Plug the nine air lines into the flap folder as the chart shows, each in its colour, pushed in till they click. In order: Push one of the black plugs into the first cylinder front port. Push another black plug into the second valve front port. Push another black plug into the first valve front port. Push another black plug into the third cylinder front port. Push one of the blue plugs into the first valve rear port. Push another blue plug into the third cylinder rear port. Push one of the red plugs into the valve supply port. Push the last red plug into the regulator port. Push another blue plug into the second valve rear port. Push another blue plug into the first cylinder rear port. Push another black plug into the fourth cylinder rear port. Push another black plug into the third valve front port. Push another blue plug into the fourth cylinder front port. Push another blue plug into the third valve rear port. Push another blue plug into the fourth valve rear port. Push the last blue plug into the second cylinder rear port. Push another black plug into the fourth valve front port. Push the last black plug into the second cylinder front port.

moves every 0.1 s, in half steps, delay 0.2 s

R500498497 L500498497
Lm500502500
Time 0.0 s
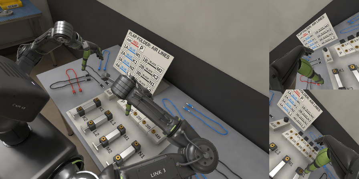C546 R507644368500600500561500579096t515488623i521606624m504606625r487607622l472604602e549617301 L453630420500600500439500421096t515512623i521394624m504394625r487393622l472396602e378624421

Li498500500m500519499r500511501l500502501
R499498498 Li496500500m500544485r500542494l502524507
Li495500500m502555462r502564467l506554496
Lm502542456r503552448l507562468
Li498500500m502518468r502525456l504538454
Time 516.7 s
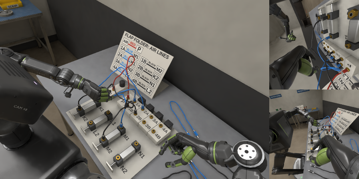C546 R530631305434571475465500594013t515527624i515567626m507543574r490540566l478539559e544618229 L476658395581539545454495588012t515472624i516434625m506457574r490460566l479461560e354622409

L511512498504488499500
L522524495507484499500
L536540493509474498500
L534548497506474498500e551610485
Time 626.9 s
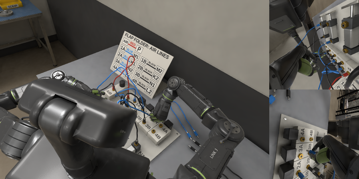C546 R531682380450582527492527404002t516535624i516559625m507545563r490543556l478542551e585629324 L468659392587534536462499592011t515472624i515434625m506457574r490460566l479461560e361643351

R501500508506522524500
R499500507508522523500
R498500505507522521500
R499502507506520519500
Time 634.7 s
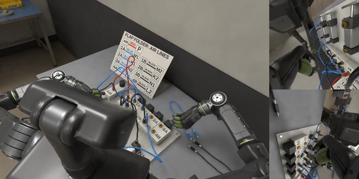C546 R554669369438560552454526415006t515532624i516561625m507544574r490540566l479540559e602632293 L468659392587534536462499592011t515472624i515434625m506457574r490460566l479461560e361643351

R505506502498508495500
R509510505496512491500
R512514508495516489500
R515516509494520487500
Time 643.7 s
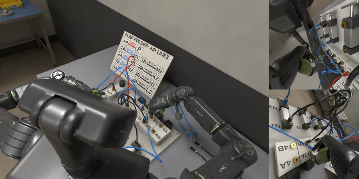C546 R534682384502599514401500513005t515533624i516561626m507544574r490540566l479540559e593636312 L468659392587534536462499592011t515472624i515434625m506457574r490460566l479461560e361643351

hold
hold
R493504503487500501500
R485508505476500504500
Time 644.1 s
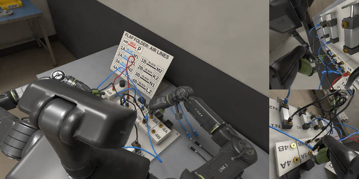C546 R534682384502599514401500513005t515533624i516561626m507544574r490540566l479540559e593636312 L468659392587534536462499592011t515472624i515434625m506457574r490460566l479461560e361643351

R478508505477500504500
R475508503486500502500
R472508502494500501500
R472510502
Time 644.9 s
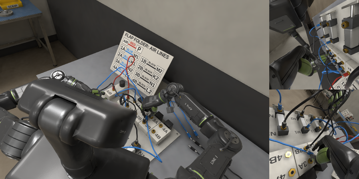C546 R525687386500600498401500513005t515533624i516561626m507544574r490540566l479540559e585638321 L468659392587534536462499592011t515472624i515434625m506457574r490460566l479461560e361643351

hold
R501498497
hold
hold
R501500497t500497500i500503500
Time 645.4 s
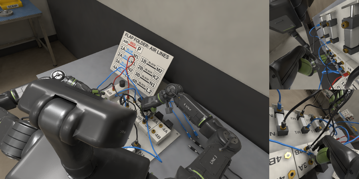C546 R524688386500600498401500513005t515533624i516561626m507544574r490540566l479540559e585638321 L468659392587534536462499592011t515472624i515434625m506457574r490460566l479461560e361643351

R501502497
R503504497
R505504496
R505506496
R501506497
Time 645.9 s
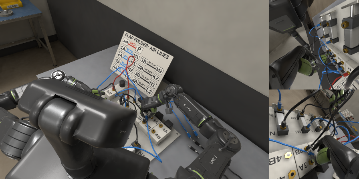C546 R525689386500600498401500513009t515530624i516564626m507544574r490540566l479540559e585639321 L468659392587534536462499592011t515472624i515434625m506457574r490460566l479461560e361643351

R501508497
R501508497
R501508497
R501506497
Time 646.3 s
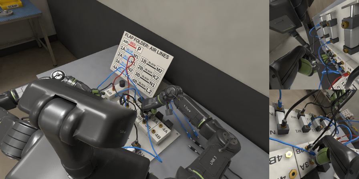C546 R525690386500600498401500513009t515530624i516564626m507544574r490540566l479540559e585640321 L468659392587534536462499592011t515472624i515434625m506457574r490460566l479461560e361643351

R501504497
R501500497500498500500t499505500i500494500
R501498497500488500500
R502498499500480500500i500493500
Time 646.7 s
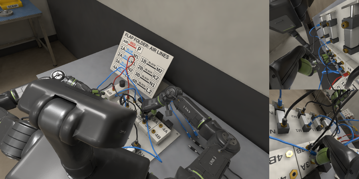C546 R525692386500600498401500513009t516530624i516564626m507544574r490540566l479540559e585640321 L468659392587534536462499592011t515472624i515434625m506457574r490460566l479461560e361643351

R502498499500486500500t500505500i500498499
Rt500502499i501493498
Rt501507498i502489497m500499498r500500498l500500499
Rt501509497i502488497m500500497r500500497l501500497
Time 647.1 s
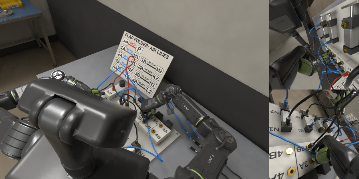C546 R525692386500600498400500503003t515535625i515560626m507544574r490540566l479540559e583640323 L468659392587534536462499592011t515472624i515434625m506457574r490460566l479461560e361643351

Rt501506498i501493498m500500497
Rm500500497r500500497
Rm500500497r500500497l500500498
R503488497m500500497l500500498
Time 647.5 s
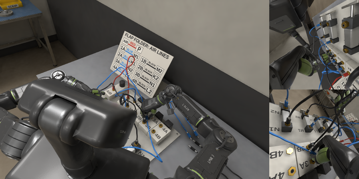C546 R525692386500600498400500503002t515534624i516558626m507544572r490540563l479540557e583640323 L468659392587534536462499592011t515472624i515434625m506457574r490460566l479461560e361643351

R504480494
R513484481500506500500m500500497r500501498l500501499
R522492470500514500500e533490467
R528496465500518500500
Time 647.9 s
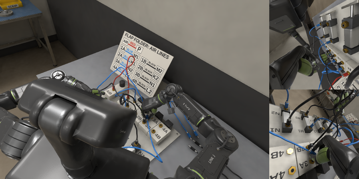C546 R526690385500600498400500504003t515534624i516558626m507544568r490540560l479540555e584640322 L468659392587534536462499592011t515472624i515434625m506457574r490460566l479461560e361643351

R527498463500516500500t500507498i501492497r499501499l500500499
R517504470500510500500t501508498i502490497m500500499
R509508485t500507498i501492497m500500498r500501498l500501499
R505510496t500506499i501493498m500500499r500501499
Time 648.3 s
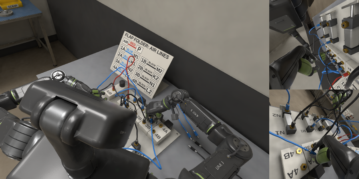C546 R531689378500600498401500516002t515534624i516558626m507544566r490541559l479541554e591638314 L468659392587534536462499592011t515472624i515434625m506457574r490460566l479461560e361643351

R502510499
R498506496509500500500
R499500494519500498500r500500501l500499501
R502498490526500495500
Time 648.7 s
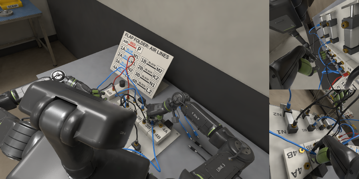C546 R532692377500600499401500516003t515533625i516558626m507544565r490542558l478541553e592639312 L468659392587534536462499592011t515472624i515434625m506457574r490460566l479461560e361643351

R500500491531500495500
R500500491533500496500
R500500491535500495500
R500502491534500493500
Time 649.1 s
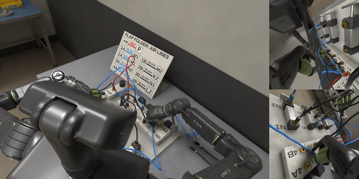C546 R532692377503598520401500516003t515533625i516558626m507544565r490542559l478541554e596639306 L468659392587534536462499592011t515472624i515434625m506457574r490460566l479461560e361643351

R500502491532500494500
R500502491533500496500
R499502492535500495500t501507498i501493498l501500499
R499502494532500494500t502509497r500500499
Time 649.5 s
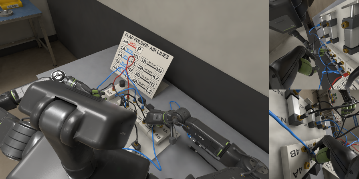C546 R532692376508590544401500517001t515534625i516556625m507544565r490542559l478541554e599640297 L468659392587534536462499592011t515472624i515434625m506457574r490460566l479461560e361643351

R499502494529500496500t502506498i501495499
R499500494523500496500
R500500496516500497500t501504499
hold
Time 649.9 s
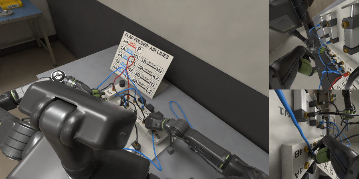C546 R532692376511577563401500517000t515537624i516556625m507544565r490542558l479540553e601644289 L468659392587534536462499592011t515472624i515434625m506457574r490460566l479461560e361643351

hold
R499498498502500499500t500505499i501494498m500500501r500500501l500500501
R499498498
hold
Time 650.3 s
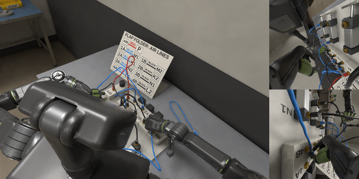C546 R532692376512573567401500517000t516536624i516555626m507544565r490542558l479540553e601645287 L468659392587534536462499592011t515472624i515434625m506457574r490460566l479461560e361643351

hold
hold
hold
hold
hold
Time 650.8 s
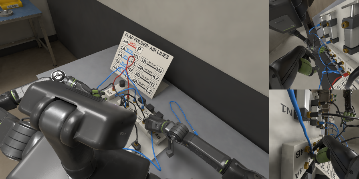C546 R532692376512573567401500517000t515536624i517555626m507544566r490542559l479540554e601646287 L468659392587534536462499592011t515472624i515434625m506457574r490460566l479461560e361643351

hold
hold
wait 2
R501488497e503488501
R502480495
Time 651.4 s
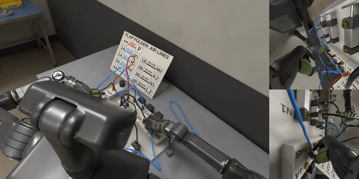C546 R532692376512573567401500517000t515536624i517555626m507544566r490542559l479540554e601646287 L468659392587534536462499592011t515472624i515434625m506457574r490460566l479461560e361643351

R512484488501496502500
R521494479500492500500
R526496475500492500500
R524498476500492500500
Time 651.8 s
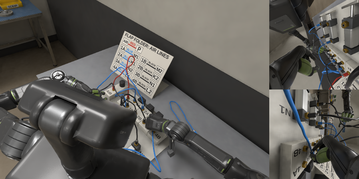C546 R533690375511573567401500516000t515536624i517555626m507544566r490542559l479540554e602643286 L468659392587534536462499592011t515472624i515434625m506457574r490460566l479461560e361643351

R514508483500494500500
R504514494
R497512499
hold
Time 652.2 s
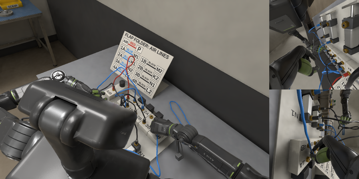C546 R537690371507573568401500510000t515536624i517555626m507544566r490542559l479540554e604639280 L468659392587534536462499592011t515472624i515434625m506457574r490460566l479461560e361643351

hold
Rt501506498
hold
hold
Rt501503499i500497499
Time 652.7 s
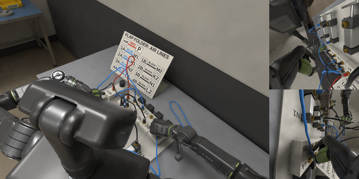C546 R537692371507573568400500510000t515536624i517555626m507544566r490542559l479540554e603639280 L468659392587534536462499592011t515472624i515434625m506457574r490460566l479461560e361643351

Rt500500501i500499500
Rt500498500i500502500
Rt500496500i500504500
Rt500495500i500505500
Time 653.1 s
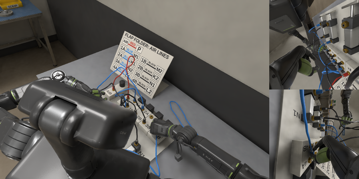C546 R537692371507573568400500510000t516536624i516556626m507544566r490542559l479540554e603639280 L468659392587534536462499592011t515472624i515434625m506457574r490460566l479461560e361643351

Rt500496500
Rt499499500i499503500m500499503r500499503l500500502
Rm500498504r500499504l500500503
Rm500499503r500499503l500500502
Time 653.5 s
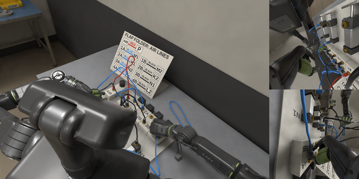C546 R537692371507573568400500510006t516531625i516560626m507544566r490542559l479540554e603639280 L468659392587534536462499592011t515472624i515434625m506457574r490460566l479461560e361643351

Rm500500502r500500502l500500501
Rr500500501l500499501
hold
hold
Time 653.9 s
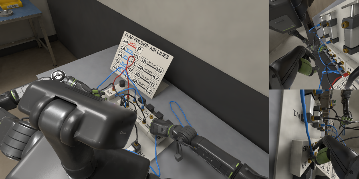C546 R537692371507573568400500510006t515531624i516562626m507543570r490541563l478540556e603639280 L468659392587534536462499592011t515472624i515434625m506457574r490460566l479461560e361643351

hold
R501498497
Rt500505500i501494500m499501504r500499503l501500503
R500496496
Rt500505500i500494500
R501498497t501507498i501493498
